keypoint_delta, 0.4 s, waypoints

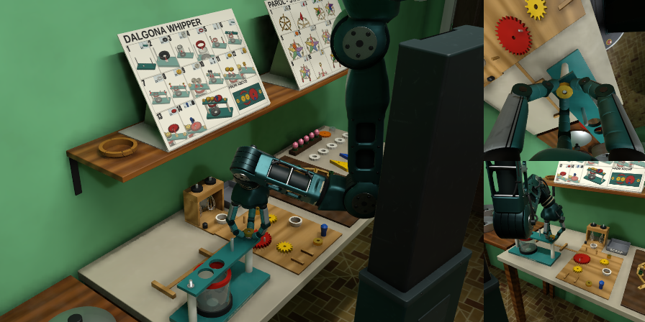R 20 756 1087, -2 100 0, -17 0 -99, 23, tips 0 -19 152, 17 10 153, -19 11 152. Base. Camera 1698, 0 45 89, 100 0 0

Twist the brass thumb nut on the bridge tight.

R500500501501500509498499492t500496500i504503499m497502500
